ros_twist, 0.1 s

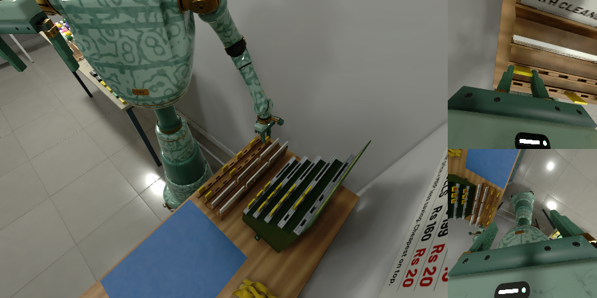R 342 -65 714, 0 0 -100, 0 -100 0, 110. L 39 514 77, 16 18 -97, 74 -67 0, 35. Base. Camera 728 337 959, -57 -4 -82, -3 100 -3

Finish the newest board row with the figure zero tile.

right_twist: {linear: {x: 0.000, y: 0.000, z: 0.000}, angular: {x: 0.00, y: 0.00, z: 0.00}}
right_gripper: {position: 0.110}
left_twist: {linear: {x: 0.001, y: 0.002, z: 0.024}, angular: {x: 0.00, y: 0.00, z: 0.00}}
left_gripper: {position: 0.000}
cmd_vel: {linear: {x: 0.000, y: 0.000}, angular: {z: 0.00}}
